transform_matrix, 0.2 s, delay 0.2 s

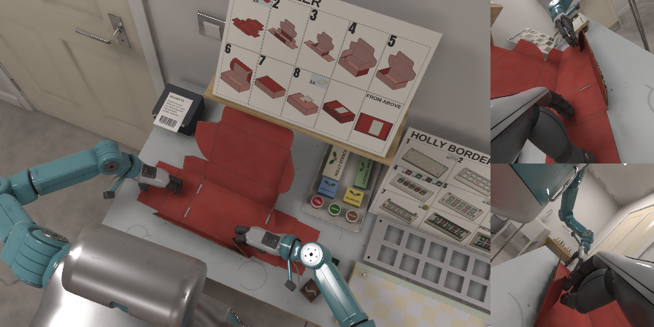R 337 -59 912, 0 53 -85, -1 85 53, 4, tips 15 37 124, 21 56 125, 4 56 125. L 375 223 877, 1 0 -100, -41 91 0, 72, tips 15 -3 125, 21 -91 125, 4 -91 125. Base. Camera 24 -215 2281, 35 17 -92, 44 -90 0
right matrix: -1.000 -0.008 0.001 0.337 -0.006 0.848 0.529 -0.059 -0.005 0.529 -0.848 0.912; gripper: 0.004; thumb: 0.015 0.037 0.124; index: 0.021 0.056 0.125; middle: 0.004 0.056 0.125
left matrix: -0.913 -0.409 0.010 0.375 -0.409 0.913 0.002 0.223 -0.011 -0.002 -1.000 0.877; gripper: 0.072; thumb: 0.015 -0.003 0.125; index: 0.021 -0.091 0.125; middle: 0.004 -0.091 0.125
base: 0.000 0.000 0.000

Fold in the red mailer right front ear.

right matrix: -1.000 -0.008 0.000 0.337 -0.007 0.849 0.529 -0.058 -0.004 0.529 -0.849 0.912; index: 0.021 0.056 0.126
left matrix: -0.914 -0.406 -0.003 0.372 -0.406 0.914 0.011 0.224 -0.001 0.011 -1.000 0.869; gripper: 0.073; thumb: 0.016 -0.003 0.124; index: 0.021 -0.090 0.125; middle: 0.005 -0.092 0.127
